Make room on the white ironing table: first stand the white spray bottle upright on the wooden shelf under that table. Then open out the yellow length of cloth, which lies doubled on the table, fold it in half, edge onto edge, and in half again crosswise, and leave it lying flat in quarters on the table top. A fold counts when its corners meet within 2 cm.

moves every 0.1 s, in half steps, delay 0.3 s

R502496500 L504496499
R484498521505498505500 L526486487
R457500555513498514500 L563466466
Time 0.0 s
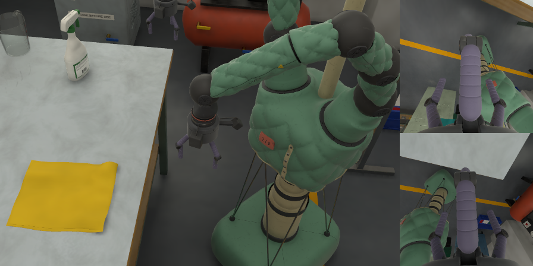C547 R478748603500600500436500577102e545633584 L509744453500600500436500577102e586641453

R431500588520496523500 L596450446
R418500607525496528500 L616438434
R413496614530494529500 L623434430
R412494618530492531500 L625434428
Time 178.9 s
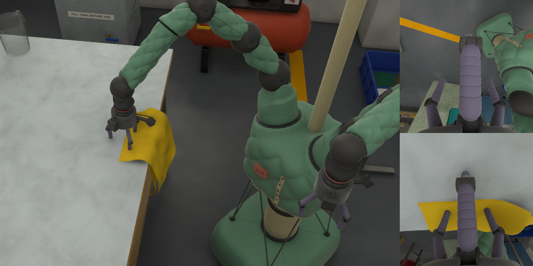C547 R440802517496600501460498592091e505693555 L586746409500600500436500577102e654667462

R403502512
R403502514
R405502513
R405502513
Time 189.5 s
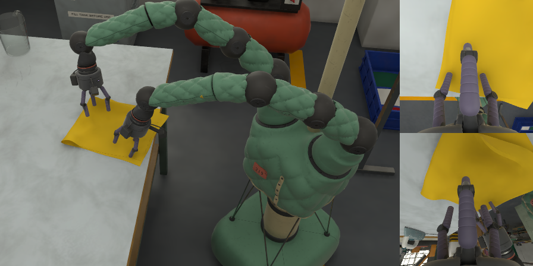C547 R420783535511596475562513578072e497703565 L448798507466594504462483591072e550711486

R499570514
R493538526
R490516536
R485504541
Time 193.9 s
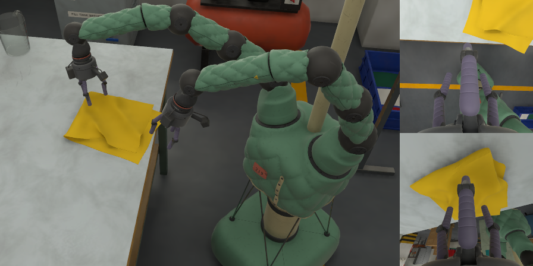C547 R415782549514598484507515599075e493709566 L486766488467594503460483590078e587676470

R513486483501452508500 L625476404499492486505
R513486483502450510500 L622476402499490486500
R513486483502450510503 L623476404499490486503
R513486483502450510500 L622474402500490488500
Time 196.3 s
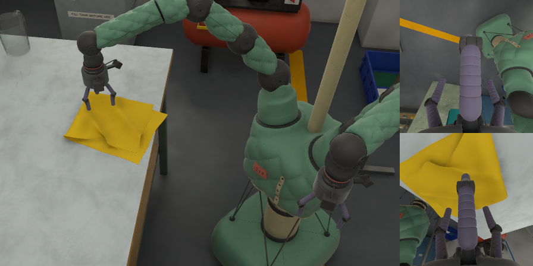C547 R423774535500600501402500519082e505693561 L586746409500600500436499577102e654668462

hold
R517530495
R533566490
R546596485
R550606485
R548602485
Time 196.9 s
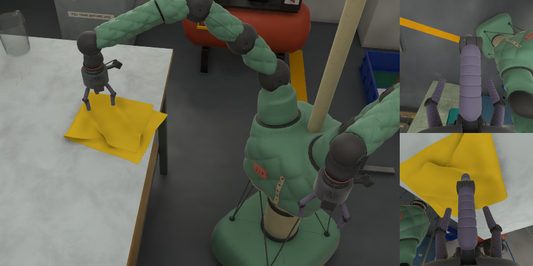C547 R424776535500600501402500519082e505693561 L586746409500600500436500577102e654668462

R545594488
R531576490
R519556494
R508532499
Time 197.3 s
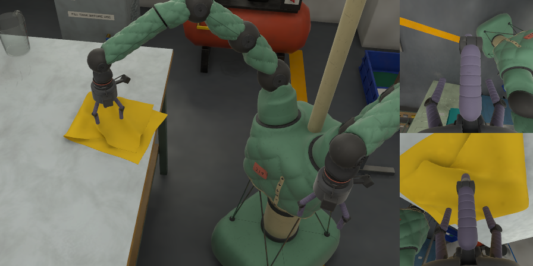C547 R431792532500600501402500519082e505694561 L586746409500600500436500577102e654668462

R504514497498502500500
R497504486500514500500
R491504473500530500497
R486504460500542500508
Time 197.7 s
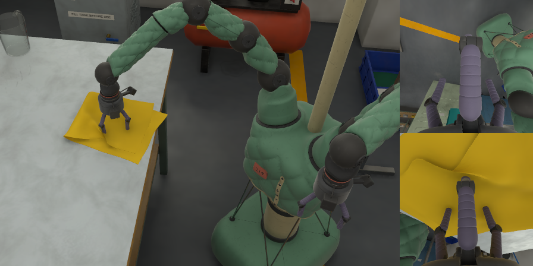C547 R434801531500600500402500519083e504696561 L586746409500600500436500577102e654668462

R483504454500550500500
R483504452500552500500
R485504452500552500490
R485504452500552502490
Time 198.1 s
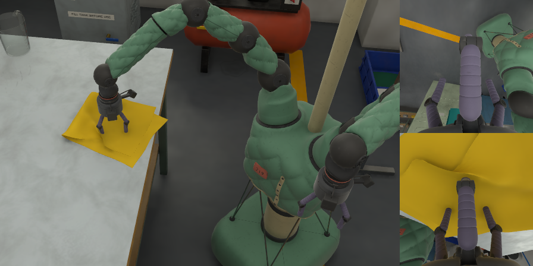C547 R432801527500600500407500536081e502697558 L586746409500600500436500577102e653668462

R487504450500552502500
R491504451500554500500
R493506449500554500505
R496508448500554500500
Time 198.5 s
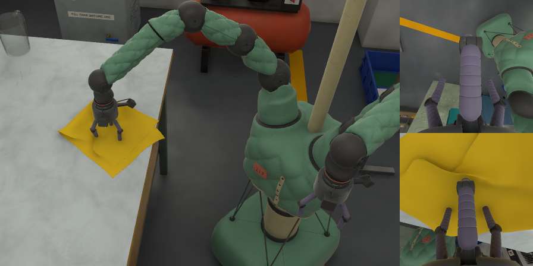C547 R430800520500600500420500560077e500700554 L586746409500600500436500577102e653668462

R498508445500552500500
R502508445500552500500
R504506444500552500500
R506504444500552500497 L502496502
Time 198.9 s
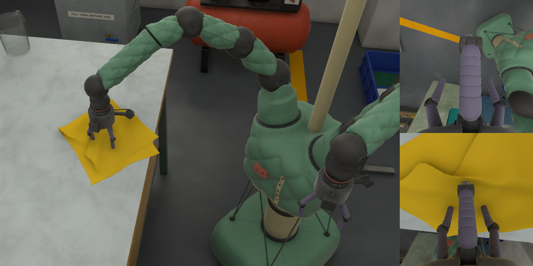C547 R428801512500600500440500580080e498703549 L586746409500600500436500577102e653668462

R506504444500552500500
R506504444500552500500
R506504444500552500500
R506504444500552500500
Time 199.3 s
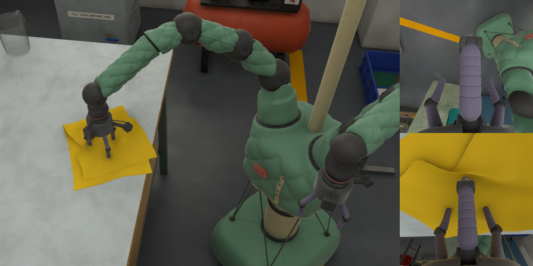C547 R428801504500600500465500594083e498705544 L586746409500600500436500577102e654668462

R507506448500550498500
R505506460500538498500
R504500477
R504468489
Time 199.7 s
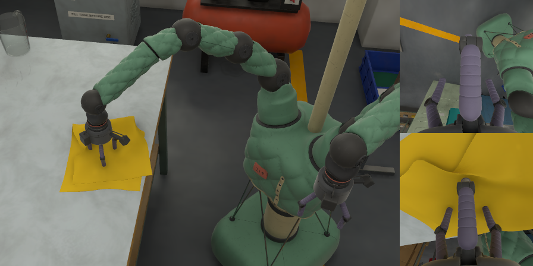C547 R429801496500600501488499599080e497707539 L586746409500600500436500577102e654668462

R504434491500504500497
R504418467500504500500
R507424438500506500495
R510446409500508500500
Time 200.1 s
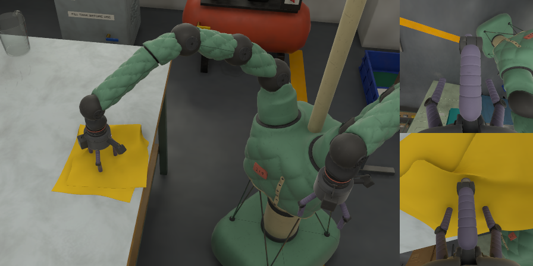C547 R429798492500600501501499600080e498707537 L586746409500600500436500577102e654668462

R510460390500510500500
R513466384500510500495
R512468386498512500500
R511478417
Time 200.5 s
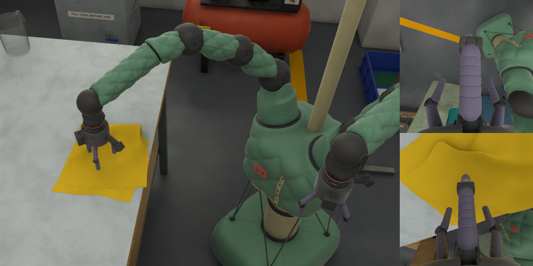C547 R430788481500600501505499600075e499707530 L586746409500600500436500577102e654668462

hold
hold
hold
R502496500500500500500
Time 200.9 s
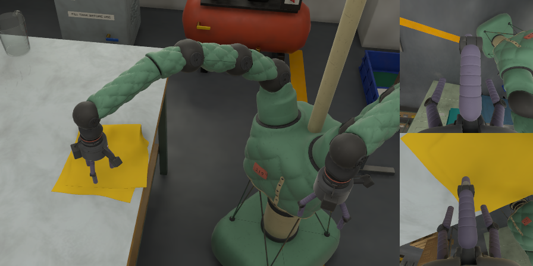C547 R431785466501600501510499600071e499713520 L586746409500600500436500577102e654668462

hold
hold
hold
hold
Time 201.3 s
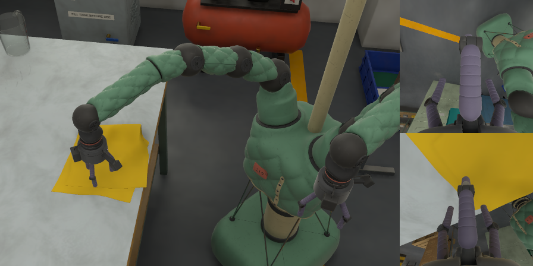C547 R431784465500600500510500599071e499713520 L586746409500600500436500577102e654668462

hold
R501498504
R499498504
hold
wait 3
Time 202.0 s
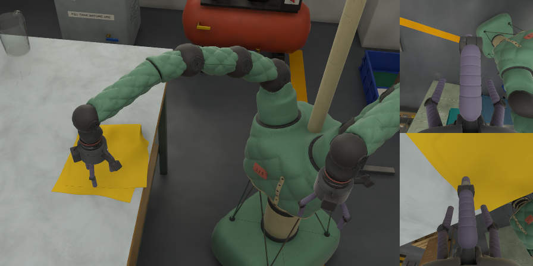C547 R431784465501600500510500600071e499713520 L586746409500600500436500577102e654668462

R513526494490496502500
R524556485480494502500
R529576482476492502500
R527576483478494502500
R518560489484496501500
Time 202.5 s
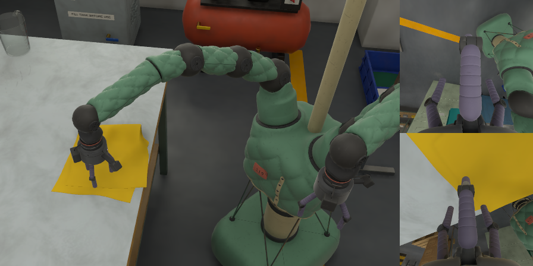C547 R432788465500600497509503600071e499712521 L586746409500600500436500577102e654668462

R511544494490498502486
R504524501
R503510508498500500473
R504504511
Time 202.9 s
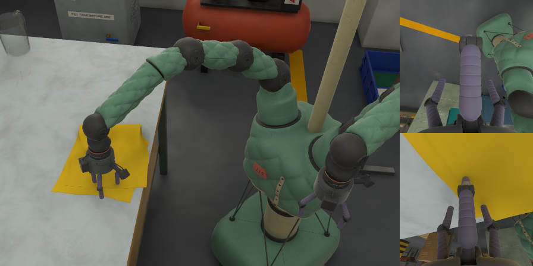C547 R435799462499599487506513599072e499711525 L586746409500600500436500577102e654668462

R503502514500500500460
R505504513
R504508511500498500473
R502508512
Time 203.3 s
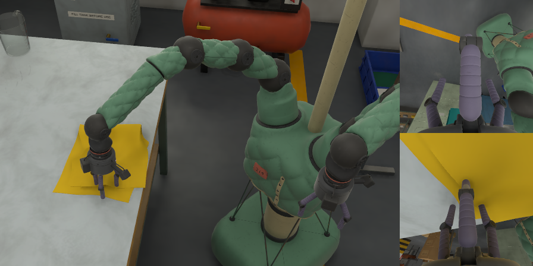C547 R435799464499599486506514599034e499711526 L586746409500600500436500577102e654668462

R502508512500498500482
R503508514
R505508513
R504508511
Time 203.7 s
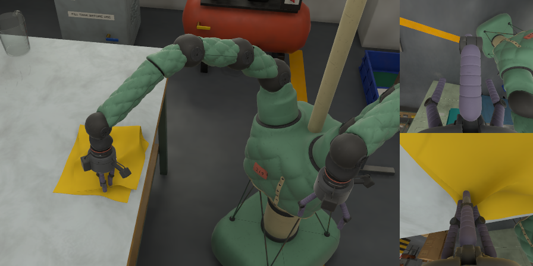C547 R435799465499599486505514599010e499710527 L586746409500600500436500577102e654668462

hold
R503508506502500498497
hold
hold
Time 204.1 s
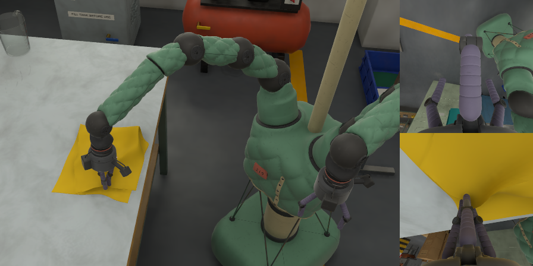C547 R435799466499599486505514599006e499709528 L586746409500600500436500577102e654668462

R505508505502500498507
hold
hold
R505508503502500500500
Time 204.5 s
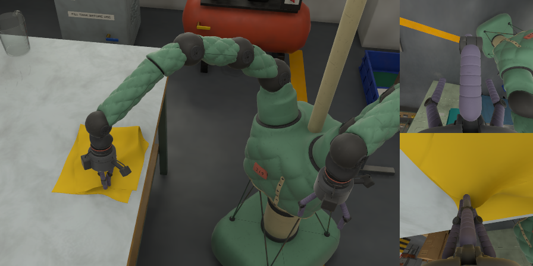C547 R435799466499599486505514599005e499709528 L586746409500600500436500577102e654668462

hold
hold
hold
R503468508
R504432511500500498500
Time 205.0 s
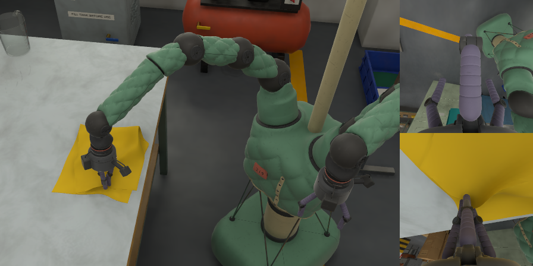C547 R435799466499599486505514599005e499709528 L586746409500600500436500577102e654668462

R503404514490500500500
R503398516478500502500
R505428513480500502500
R502458510486500501500
hold
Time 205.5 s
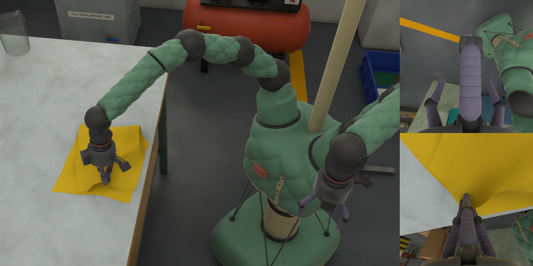C547 R436788467499598482505518598005e502703531 L586746409500600500436500577102e654668462

hold
hold
hold
hold
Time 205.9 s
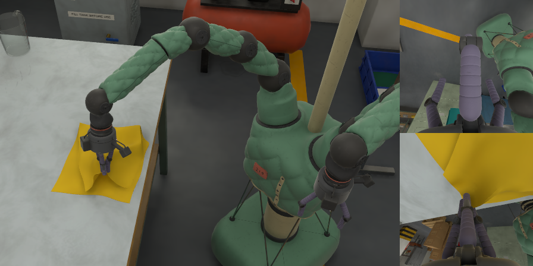C547 R436784468499597476505524597005e503700535 L586746409500600500436500577102e654668462

hold
hold
hold
hold
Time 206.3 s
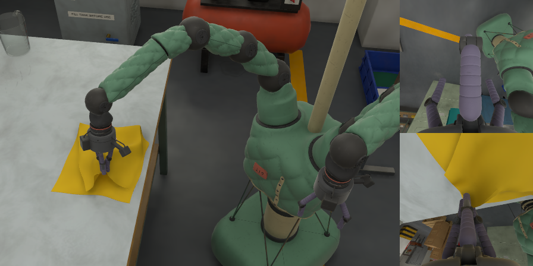C547 R436784469499597476505524597005e503700535 L586746409500600500436500577102e654668462

hold
R504466511486504501500
R504434524470508502500
R505404540458510504500
R507396548452506505500
R508398555450504505500
R507400560450500503500
R508404568450500503500
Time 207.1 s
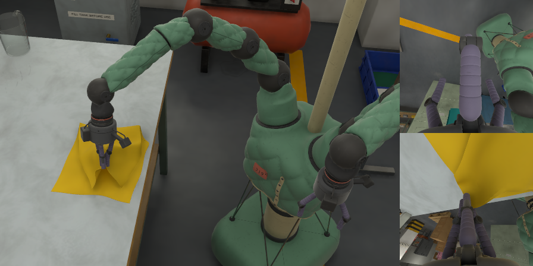C547 R436774472496593463508538592005e508692546 L586746409500600500436500577102e654668462

R508406574450500505500
R510412577450500505500
R509418584450500505500
R510424588450500505500
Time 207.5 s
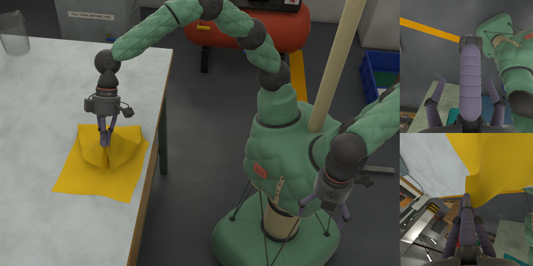C547 R437760481494579439508561579005e515685560 L586746409500600500436500577102e654668462

R511430594450500505500
R512436597450500505500
R512442599450500505500
R513450603449500507500
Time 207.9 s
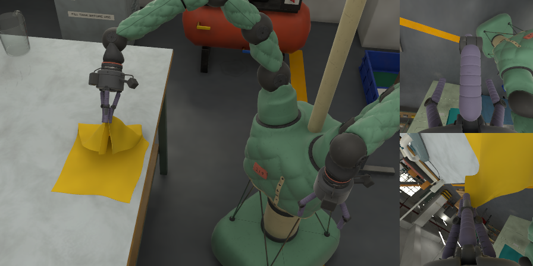C547 R438747494492560421506580560005e522681570 L586746409500600500436500577102e654668462

R511456606449500507500
R512464610449500507500
R512472612450498505500
R514480611454498504500
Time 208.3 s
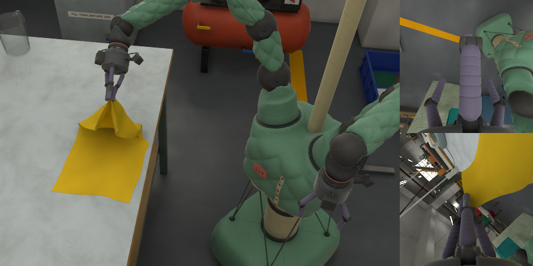C547 R440738512490534406504594534005e525681577 L586746409500600500436500577102e654668462

R515488613460498503500
R515496613470498503500
R515502613480500502500
R514510611
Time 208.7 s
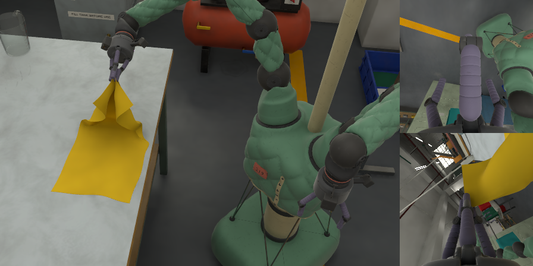C547 R441735527490512401501599512005e523685583 L586746409500600500436500577102e654668462

R514518609
R516526609
R516534607
R515540605500498500500
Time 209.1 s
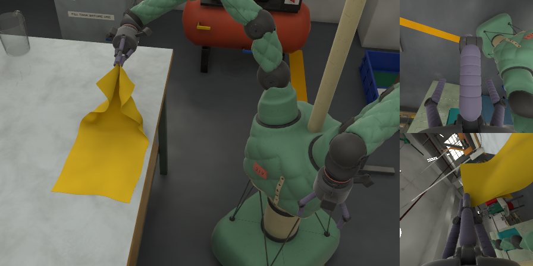C547 R443736547489500401500600500005e522689589 L586746409500600500436500577102e654668462

R515546601
R514554597
R513558593
R512566589
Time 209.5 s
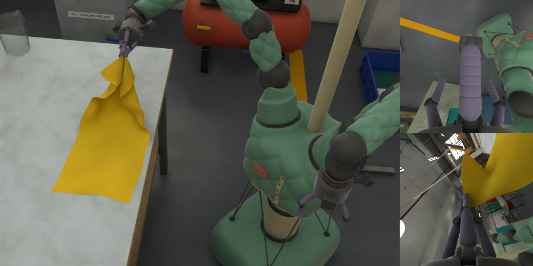C547 R445742564490500401500600500005e519694595 L586746409500600500436500577102e653668462

R512570585
R513578579
R512582575
R511588569
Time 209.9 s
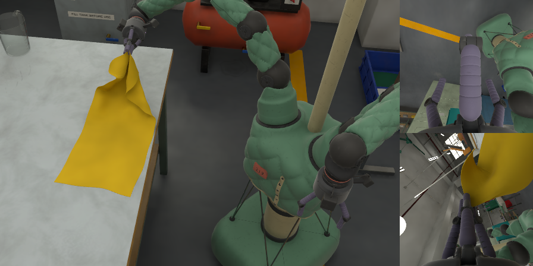C547 R446751576490500400500600500005e515703602 L586746409500600500436500577102e653668462

R510590563
R508594555
R509598549
R508600541
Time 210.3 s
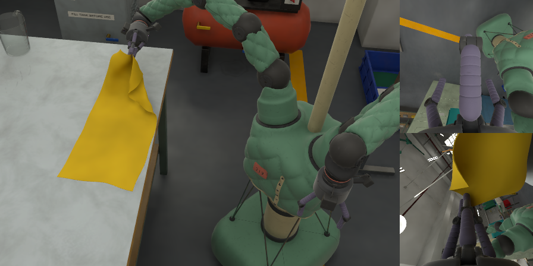C547 R447764588490500400500600500005e512715609 L586746409500600500436500577102e653668462

R507596537
R507570537
R507540537
R507512529
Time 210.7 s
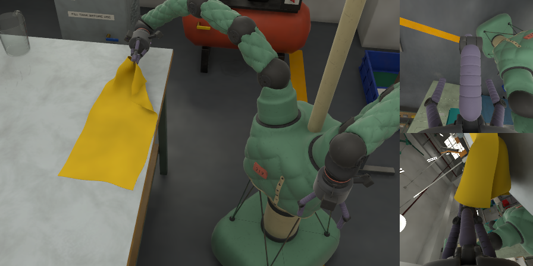C547 R448782597490500400500600500005e509728615 L586746409500600500436500577102e653668462

R505500517
hold
hold
hold
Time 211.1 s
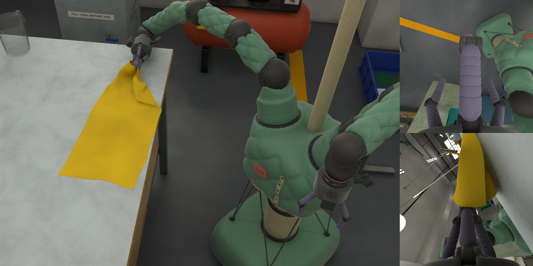C547 R449787602490500400500600500005e509734617 L586746409500600500436500577102e653668462

hold
hold
R504496497
hold
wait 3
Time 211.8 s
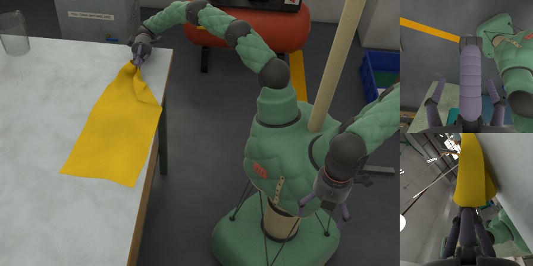C547 R449787602490500400500600500005e509734617 L586746409500600500436500577102e653668462

R504496499500500500540
R504496499500500500540
R502496500500500500540
R502496500500500500540
R502496500500500500540
R502496500500500500540
R502496500500500500525
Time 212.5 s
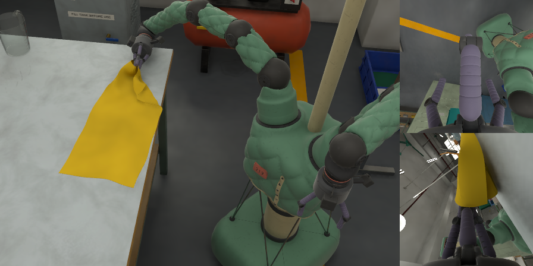C547 R449787601490500400500600500019e509734617 L586746409500600500436500577102e653668462

hold
hold
hold
hold
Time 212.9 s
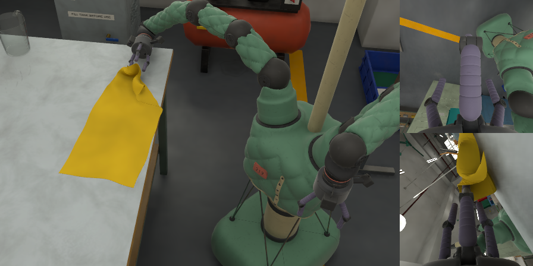C547 R449787601490500400500600500062e509734617 L586746409500600500436500577102e653668462

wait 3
R505496513508500501500
R507494539520500498500
R510490565534500498500
R513488579540500497500
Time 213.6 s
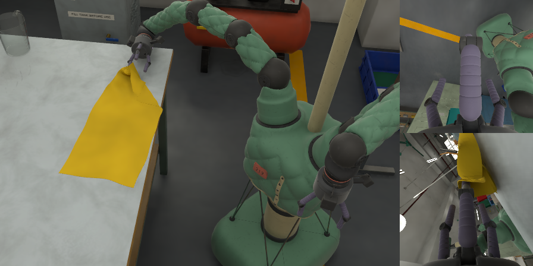C547 R449787602490501400501600501062e509734617 L586746409500600500436500577102e653668462

R511478571544500496506
R507464551546500496500
R505450528546500496513
R504436509546500496500
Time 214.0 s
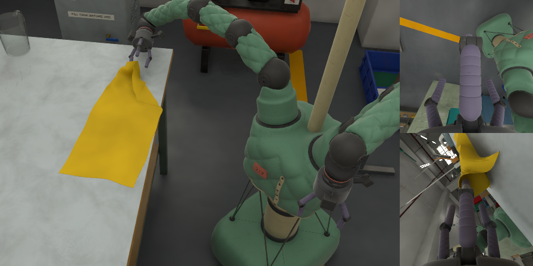C547 R450786612490519402502598519062e512731619 L586746409500600500436500577102e653668462

R504430497546500496520
R503426493546500496500
R503436493538500495500
R503458495526500497500
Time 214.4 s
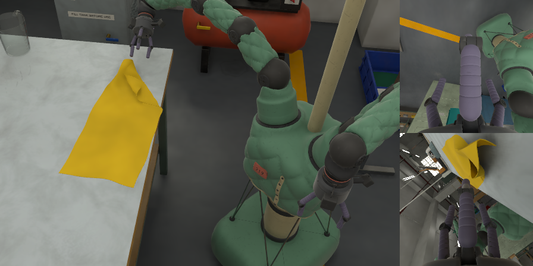C547 R450778615491543410504590542081e515717616 L586746409500600500436500577102e653668462

hold
R502492500
hold
R502494500
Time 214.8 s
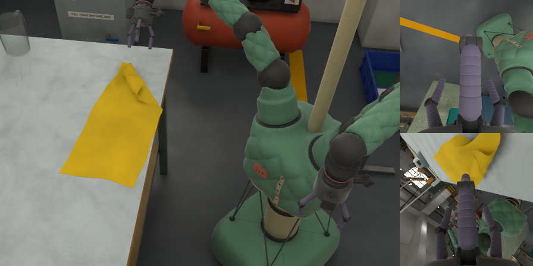C547 R450771614492557419506582557082e518706610 L586746409500600500436500577102e653668462

hold
hold
R500500478507486505500
R498506456514474512503
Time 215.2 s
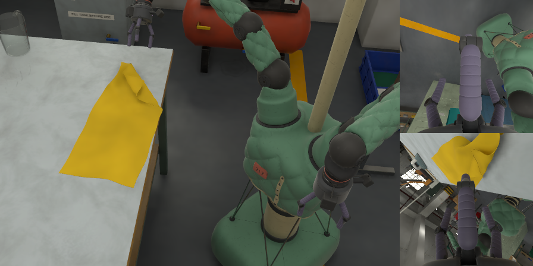C547 R450770615492558419506582558082e518706610 L586746409500600500436500577102e653668462

R494508436519464517500
R493510428522460518505
R495510428524458520500
R495510428524458520500
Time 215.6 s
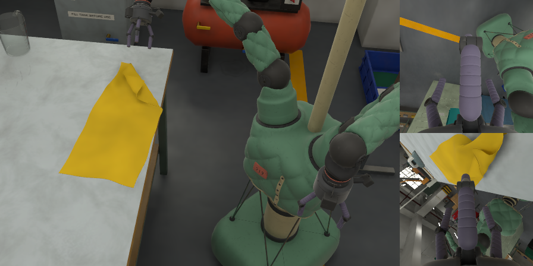C547 R450771611496561421499579561082e517704607 L586746409500600500436500577102e653668462

R493510428524458520500
R492510426524458520503
R492510426524458520500
R492512426524458520500
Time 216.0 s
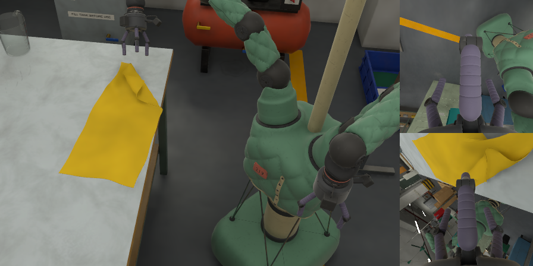C547 R448774598507571430474569568087e516700600 L586746409500600500436500577102e653668462

R493510428524458520500e494468458
R493510428524458520503e498468458
R491510428524458520500
R491510428524458520500
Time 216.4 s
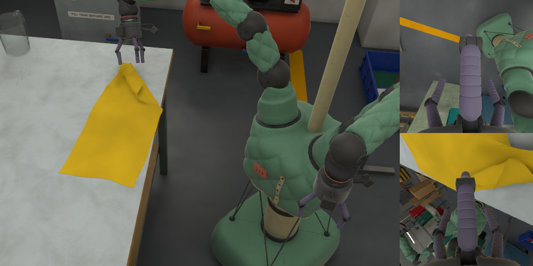C547 R447776587513581443452556567090e515696593 L586746409500600500436500577102e653668462

R491508428524458520500
R491508428524458520504
R491510428524458520500
R491510427524458520500
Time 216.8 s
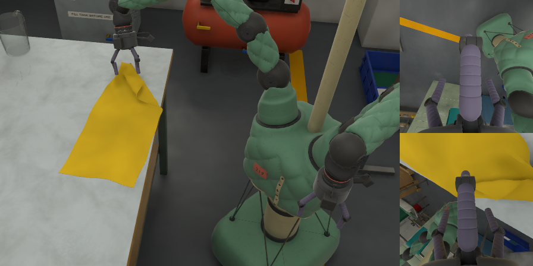C547 R445778576516589457432541560093e515692587 L586746409500600500436500577102e654668462

R491510428524458520500
R489508427524458520503
R489508427524458520500
R489508427524458520500
